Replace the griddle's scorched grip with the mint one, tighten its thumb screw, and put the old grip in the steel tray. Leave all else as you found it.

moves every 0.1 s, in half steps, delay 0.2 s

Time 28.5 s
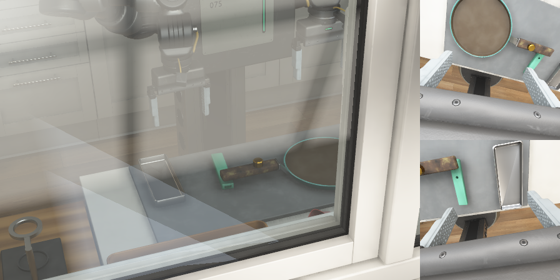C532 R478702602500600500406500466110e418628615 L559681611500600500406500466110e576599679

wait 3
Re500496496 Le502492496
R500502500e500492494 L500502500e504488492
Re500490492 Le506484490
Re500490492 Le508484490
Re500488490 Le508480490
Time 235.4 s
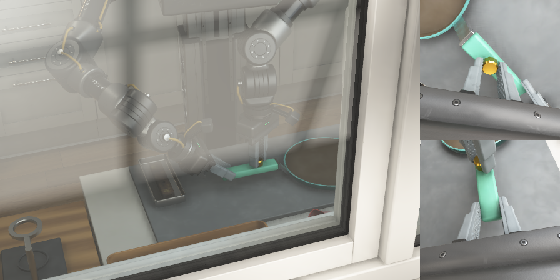C532 R505737596574564521527500404029e415677627 L522733601500600501437500422023e562624630

hold
hold
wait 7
L500500500500490500500
L500500500500466500500
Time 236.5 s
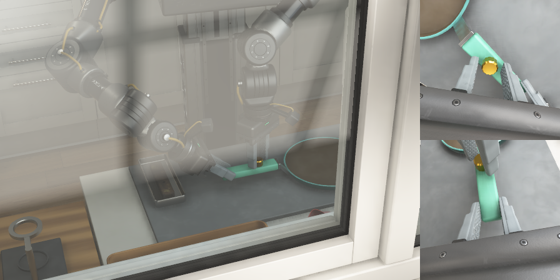C532 R505737596574564521527500404029e415677627 L522733601500600501437500422036e562625630

L500500502500446500500
L500500502500436500500
L500498500500434500500
L500498500500434500500
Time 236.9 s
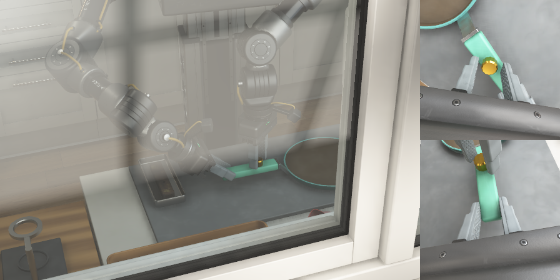C532 R505737596574564521527500404029e415677627 L522734601499600501454501411036e563626630

L500500500500434500500
L498500500500434500500
L498500500500434500500
L500500500500434500500
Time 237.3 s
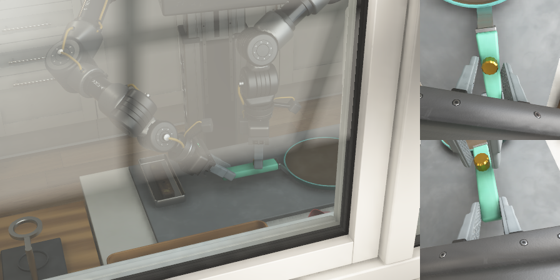C532 R505737596574564521527500404029e415677627 L522733601499600501499501400036e566630629

L502500500500434500500
L500500502500434500500
L498500502500434500500
L500500500500436500500
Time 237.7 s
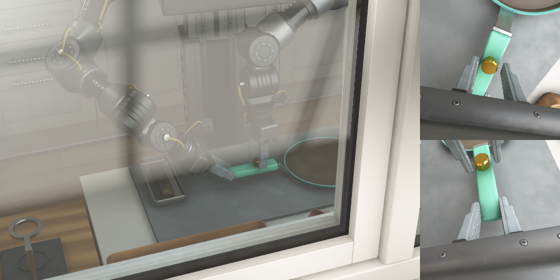C532 R505737596574564521527500404029e415677627 L522733601499600500544501410036e568633629

L502500500500434500500
L500500500500434500500
L500500500500434498500
L500500502500434498500
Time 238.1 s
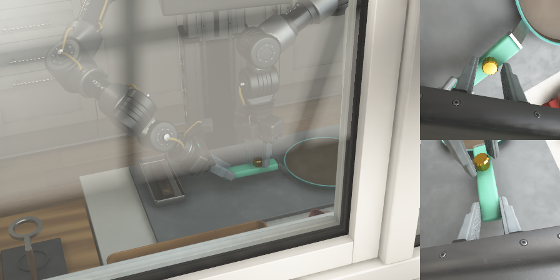C532 R505737596574564521527500404029e415677627 L522733601499600500580501440036e570637630

L498498500498434500500
L500500500500434500500
L500500502500434500500
L500500500500434500500
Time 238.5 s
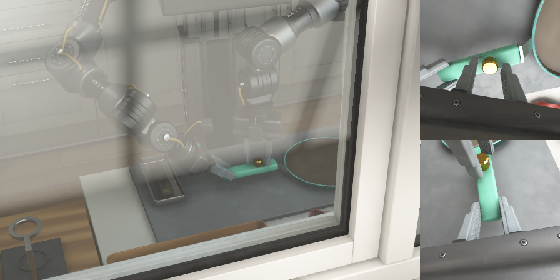C532 R505737596574564521527500404029e415677627 L522733601499600499598500482036e570641630

L500500500500434500500
L502500500500434500500
L500500502500434500500
L500500502500436500500
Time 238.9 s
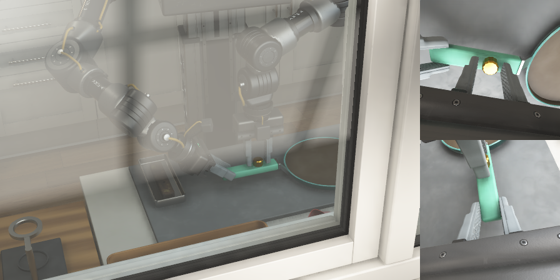C532 R505737596574564521527500404029e415677627 L522733601500600499596500528036e571644630

L500500500500434500500
L502498500500444500500
L500500502500468500500
hold
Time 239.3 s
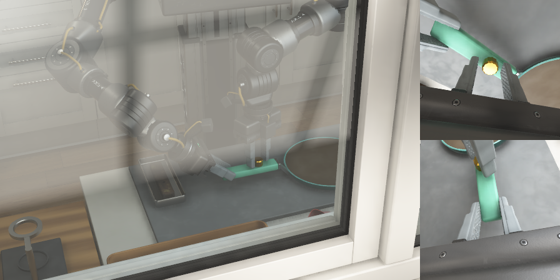C532 R505737596574564521527500404029e415677627 L522733601500600499573501568036e571647631

hold
hold
hold
hold
hold
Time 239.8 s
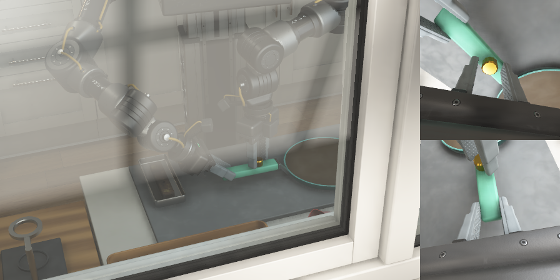C532 R505737596574564521527500404029e415677627 L522733601500600499563501578036e571648631

L500500500500500500497
hold
L500500500500500500497
L500500500500500500497
L500500500500500500497
L500498500500500500497
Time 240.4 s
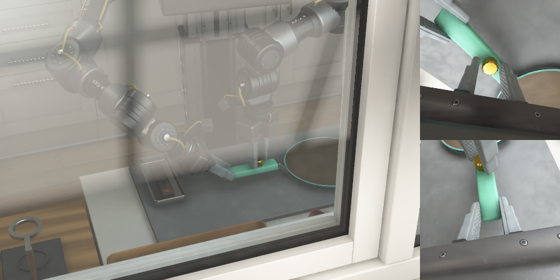C532 R505737596574564521527500404029e415677627 L522733601500600499563500578032e571648631

L500498500500500500497
L500500500500500500497
L500500502500500500497
L500500500500500500497
